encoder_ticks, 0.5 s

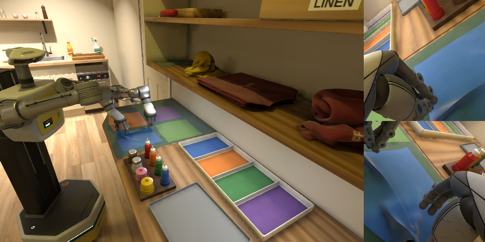R joints 107 17 -91 97 -104 95 -46, 497 86 50, 1 0 -100, 84 -54 1, 62, tips 12 12 134, 26 90 136, 6 89 135, -11 43 71. L joints 52 53 -40 109 75 -69 2, 659 170 49, 0 -1 -100, -56 83 -1, 0, tips 19 -51 131, 27 -56 136, 6 -46 131, -11 -46 60. Torso joints 580. Base. Camera 896 -1007 699, -1 89 -46, 100 3 2
3263,2241,1014,3156,867,3132,1526,62,12,12,134,26,90,136,6,89,135,-11,43,71,2638,2647,1592,3293,2902,1259,2071,0,19,-51,131,27,-56,136,6,-46,131,-11,-46,60,580,0,0,2048

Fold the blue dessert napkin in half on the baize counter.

3278,2252,1027,3158,882,3141,1515,62,12,11,134,26,90,136,6,90,135,-11,43,71,2638,2647,1592,3294,2902,1259,2071,0,20,-66,124,22,-42,130,6,-43,129,-11,-45,61,580,0,0,2048
